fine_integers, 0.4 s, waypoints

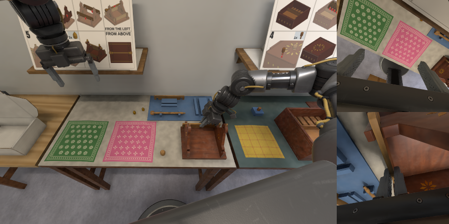R 473 -296 64, 9 33 -94, -96 27 0, 7. L 590 183 353, 0 0 -100, 0 -100 0, 110. Base. Head -15 50. Camera 125 -20 648, 62 -17 -77, -26 -97 0
47268,-29597,6430,-17235,22720,3003,700,58972,18285,35257,-31413,-2,6,11000,0,0,0,-2620,8725

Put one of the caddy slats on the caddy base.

47303,-29707,6043,-17223,22693,3006,2800,58965,18300,35238,-31414,-7,-1,11000,0,0,-1,-2609,8713
